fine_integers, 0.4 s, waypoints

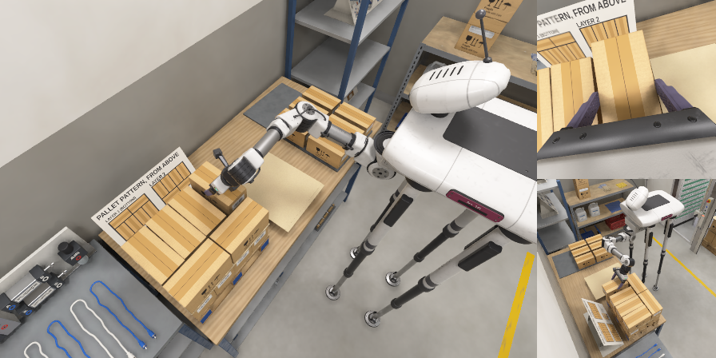R 667 464 1192, 58 -1 -82, -1 -100 0, 95. Base. Camera 170 827 2081, 34 -45 -83, -80 -60 0
66728,46425,119172,29875,-95,9519,9487,0,0,0

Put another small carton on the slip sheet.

65935,46452,116537,29872,-95,9530,9011,1,7,0
